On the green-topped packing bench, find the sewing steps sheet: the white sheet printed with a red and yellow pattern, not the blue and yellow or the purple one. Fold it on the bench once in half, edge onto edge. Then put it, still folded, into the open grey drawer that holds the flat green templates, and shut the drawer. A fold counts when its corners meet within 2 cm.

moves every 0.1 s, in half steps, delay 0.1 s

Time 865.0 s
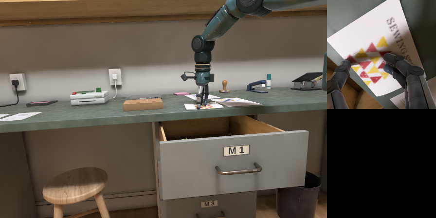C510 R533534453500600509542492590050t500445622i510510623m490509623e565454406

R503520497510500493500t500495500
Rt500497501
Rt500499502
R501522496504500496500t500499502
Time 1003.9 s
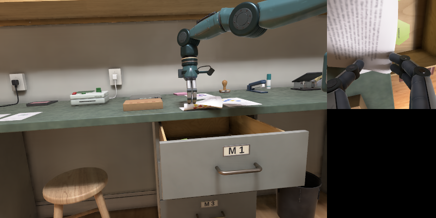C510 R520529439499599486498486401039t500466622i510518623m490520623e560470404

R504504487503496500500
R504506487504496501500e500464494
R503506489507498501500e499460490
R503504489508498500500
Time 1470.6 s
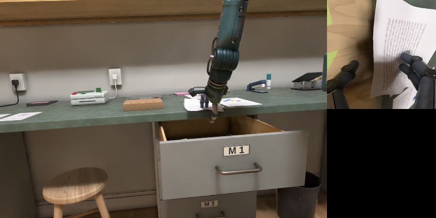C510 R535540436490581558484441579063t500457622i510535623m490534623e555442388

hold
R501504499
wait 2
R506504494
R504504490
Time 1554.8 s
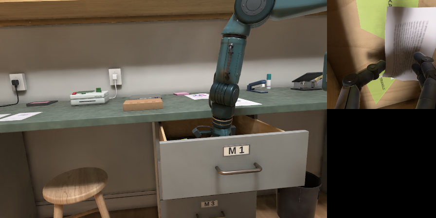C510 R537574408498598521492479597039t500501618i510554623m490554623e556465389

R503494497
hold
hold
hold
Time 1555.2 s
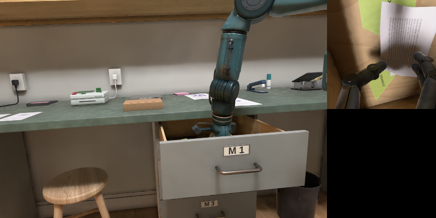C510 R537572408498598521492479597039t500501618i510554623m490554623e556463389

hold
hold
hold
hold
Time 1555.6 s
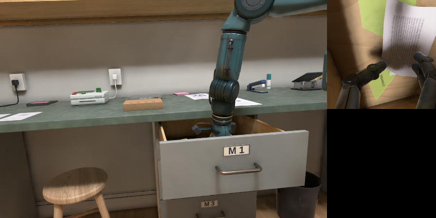C510 R537572408498598521492479597039t500501618i510554623m490554623e556463389

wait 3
R503496503499492499500t500471505i500485500m500485500
R501488507496484496500t500455505i500493500m500493500
R501480513494474494500t500456504i500500499m500500499
R503476517494468494500t500468499i500506500m500506500
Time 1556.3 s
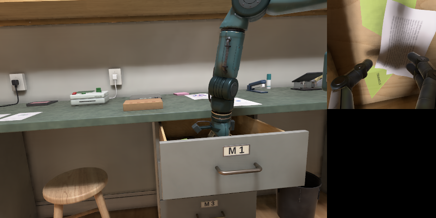C510 R537570409498598519483481597061t500471624i510546623m490546623e555461390

R503478517494466494500
R504482513494466494500
R504488507497466494500
R506494506500466494500t500499500
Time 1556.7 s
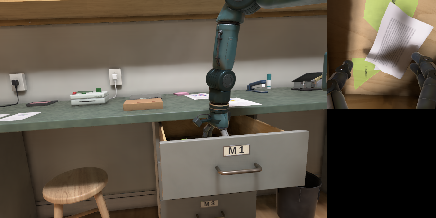C510 R537565413498599514458487590089t500448622i510552623m490552623e553455394

R507498504501466493500
R504498501503466494500
R504498501503464494500
R504498501501464496500
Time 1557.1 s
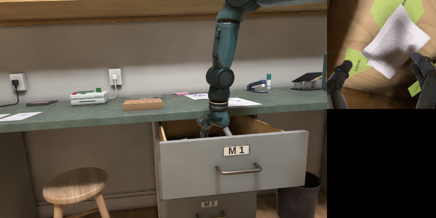C510 R537564414499599515435488575090t500447622i510552623m490552623e553454394

R504500501501466496500
R504500501503466494500
R504500501503466494500
R504500501501466496500
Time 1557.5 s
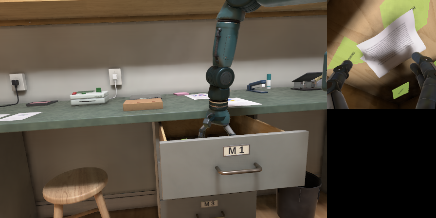C510 R537563415499599516417491555090t500447622i510552623m490552623e553454395

R504500501501466496500
R503500503503466494500
R503502503501466493500
R506502503500466494500
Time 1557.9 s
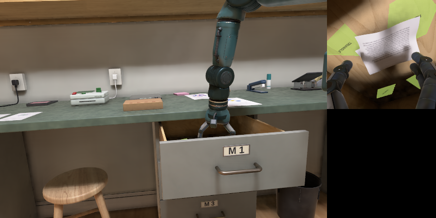C510 R537563417499599517405494531090t500447622i510552623m490552623e553454395

R504502504501466496500
R504502504501464496500
R504502504503464494500
R504502507504468496500
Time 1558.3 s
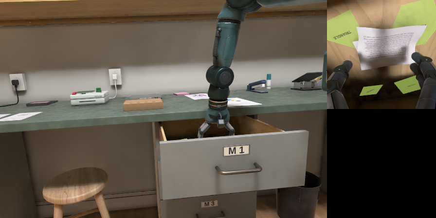C510 R538563418499599517400498504090t500447622i510552623m490552623e554454396

R504506518511482497500
R501510530520494500500
R501512538524498502500
R500512545525500503500
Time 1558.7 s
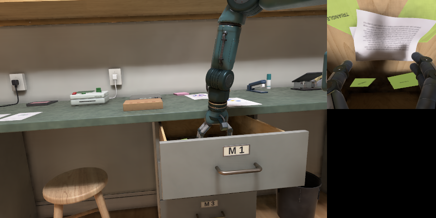C510 R538564424498596527400500492090t500447622i510552623m490552623e555456397

R497516545524500504500
R497520542523500503500
R498526541518500501500
R498532538514500503500
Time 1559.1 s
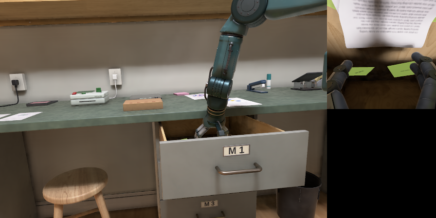C510 R537569436497590544400500492090t500447622i510552623m490552623e558466398

R500530531511500503500
R500524523508500500500
R500514511506500500500
hold
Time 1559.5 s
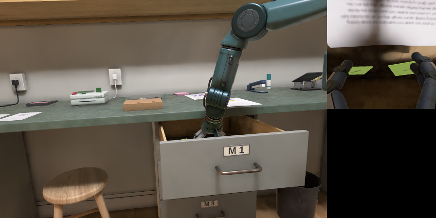C510 R536574441496587549400500492090t500447622i510552623m490552623e559473399

R503502500
hold
hold
R501504501500504500500
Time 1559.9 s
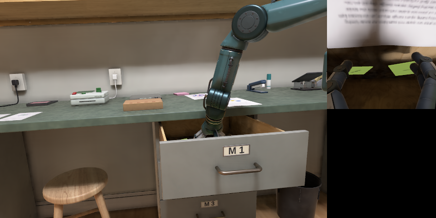C510 R536574441496586550400500492090t500447622i510552623m490552623e559474399

R500510503500510500500
R500518500499510501500
R500522500499510501500
R503520494496508501500
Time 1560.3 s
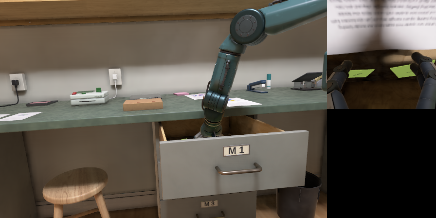C510 R536577442499587549400500499090t500447622i510552623m490552623e557477399

R503516486492502500500
R503512480489500500500
R503506475489500500500
R506502475486500500500
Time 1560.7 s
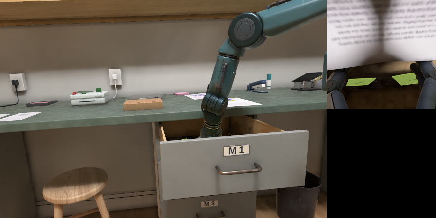C510 R536580439500590544400500500090t500447622i510552623m490552623e557478399

R506502475486500500500
R504502473486500500500
R506502475483500500500
R506502475483500500500
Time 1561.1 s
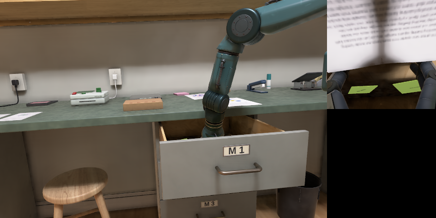C510 R537580433500594533400500500090t500447622i510552623m490552623e556475399

R504502473483500500500
R504502473483500500500
R506502475483500500500
R506502475483500500500
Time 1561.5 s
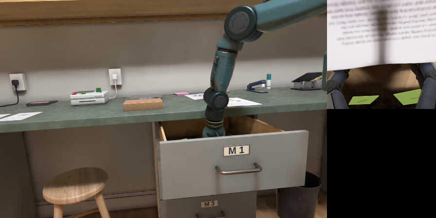C510 R537580428500598521400500501090t500447622i510552623m490552623e555474400

R506502475483500500500
R504502473483498500500
R504502473483498500500
R503502475483500500500
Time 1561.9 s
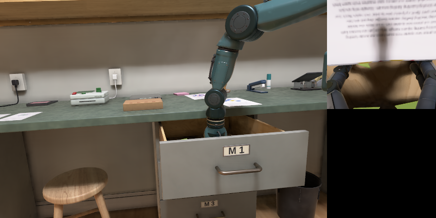C510 R538581421500600507400500500090t500447622i510552623m490552623e556473401

R503502475483500500500
R503502477486500503500
R501500484489500503500
R501500490
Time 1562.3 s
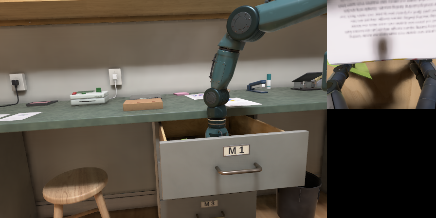C510 R538581417500600497400500500090t500447622i510552623m490552623e557473402

R501502496497500500500
hold
hold
hold
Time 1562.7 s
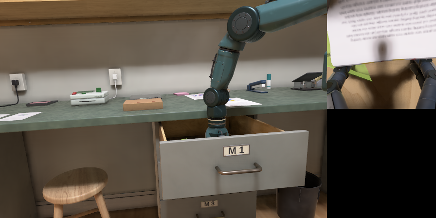C510 R538581416500600495400500500090t500447622i510552623m490552623e557473402

R503490500
R503480500500502500500
R501478501501508499500
R501478501501518499500
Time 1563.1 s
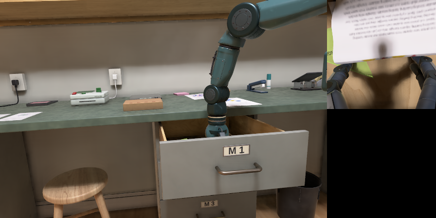C510 R539578416500600495400500502090t500447622i510552623m490552623e557471402

R503478500503526500500
R503478500503532500500
R503476500503534500500
R503476500504534499500
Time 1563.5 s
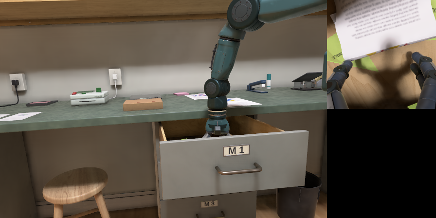C510 R539573417499600497403500523090t500447622i510552623m490552623e557466402

R503476500504534499500
R503476500503534500500
R504478499501534499500
R501482496501534499500
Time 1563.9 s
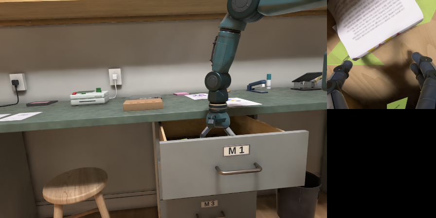C510 R539567417499600500412500547090t500447622i510552623m490552623e557460401

R501486493500534500500
R503486492500534500500
R503488492500534500500
R501488493500534500500
